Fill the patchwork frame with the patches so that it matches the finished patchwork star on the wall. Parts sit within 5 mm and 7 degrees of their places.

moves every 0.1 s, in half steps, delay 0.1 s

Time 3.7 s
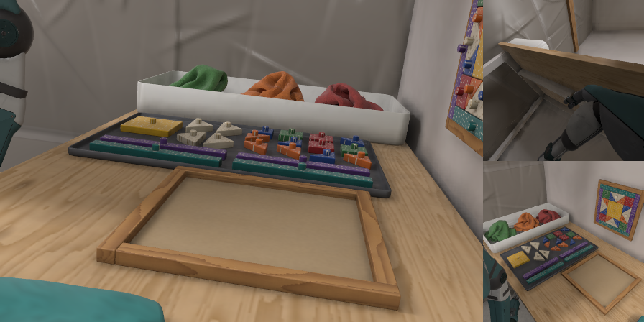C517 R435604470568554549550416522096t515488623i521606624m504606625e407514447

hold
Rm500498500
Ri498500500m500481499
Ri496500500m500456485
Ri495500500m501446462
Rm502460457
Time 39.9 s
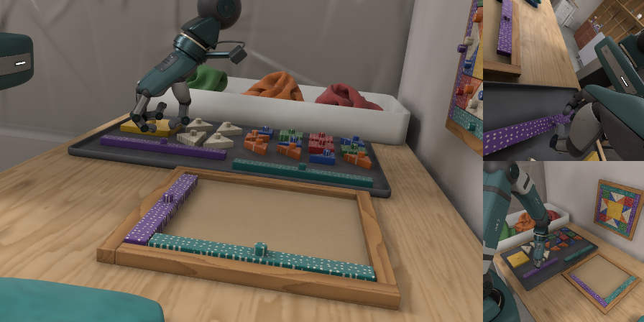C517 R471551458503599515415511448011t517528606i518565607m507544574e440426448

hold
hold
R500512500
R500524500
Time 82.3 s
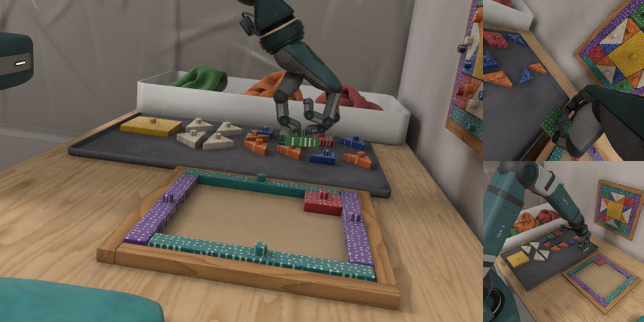C517 R526541426492600495600508504001t517533607i518556609m507543569e441424426

R392512419489500503500
R391516429489500503500
R399522442490500502500
R434540462
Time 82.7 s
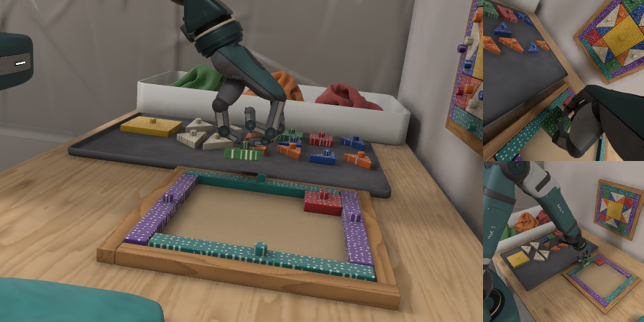C517 R504544411491599488600509502001t517533607i518556609m507543568e431417421

R472556483
R495552490500502503500
R500534492
R497518494
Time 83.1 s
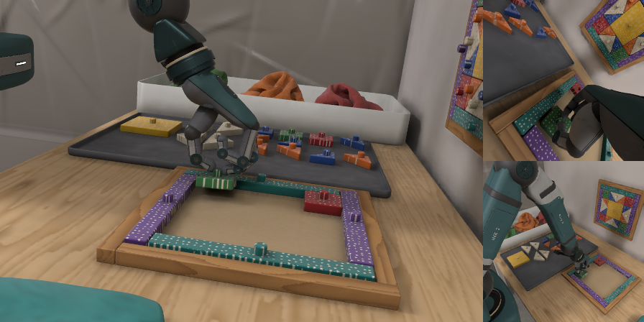C517 R499553407490599486599510501001t517533607i518556609m507543568e434419418

R496512502
R496506504
hold
hold
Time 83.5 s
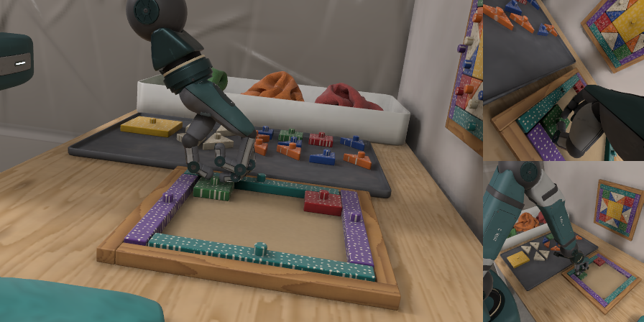C517 R498555407490599487599510501001t517534607i518556609m507543568e436421418

hold
R497500500500502500500
R494500503503504500500
R494500503
Rt501501499i501497498
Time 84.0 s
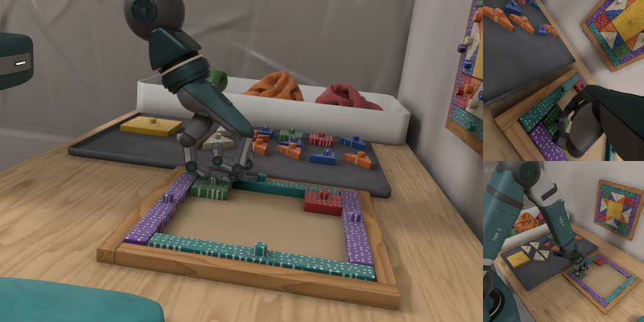C517 R497555408490599487599510500001t517534607i518556609m507543568e436420418

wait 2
Rt500501500i500499499
Rt499500500i499500500
Rt499498500i499502500
Rt500495501i500505500
Rt500493502i499509500m500500502
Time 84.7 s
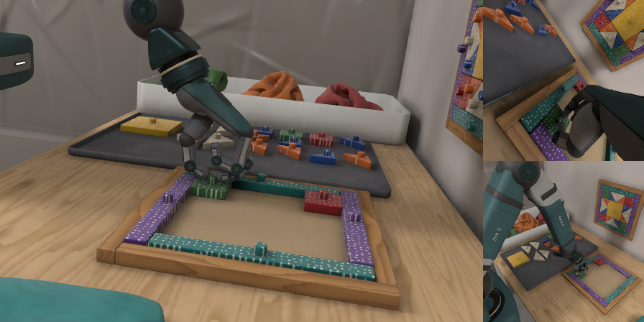C517 R497555408490599488599510500002t517533607i518557608m507543568e436420418

Rt500498500i499507500
Rt500500499m500500504
Ri500500499m499500504
Rt500501499
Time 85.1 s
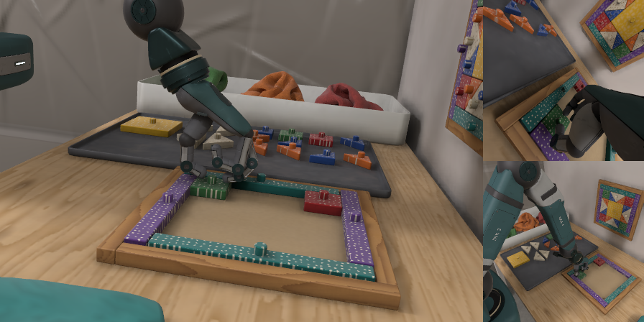C517 R497555408490599488599510500010t517528607i517565608m507543571e436420418

hold
hold
R504476501t500499500i500501500
R515456511500496500500
R540458542500486500500
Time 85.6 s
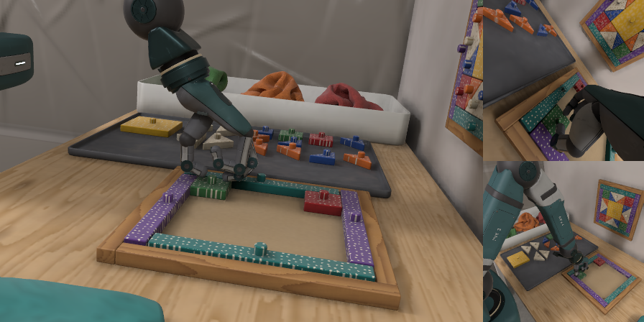C517 R497555408490599488599510500009t517529606i518565608m506543574e435420418

R569476576497476500500
R582486598496468502500
R581488608496468502500
R574494615497470500500
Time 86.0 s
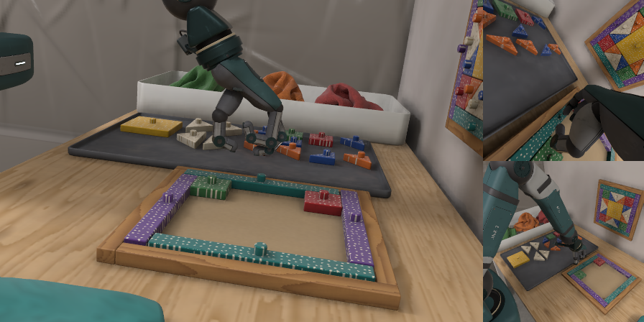C517 R507548418491599486599510511011t517528607i518566608m506543574e435419424

R571500618497470500500
R563498624497470500500
R555494630499470499500
R544498636499470499500
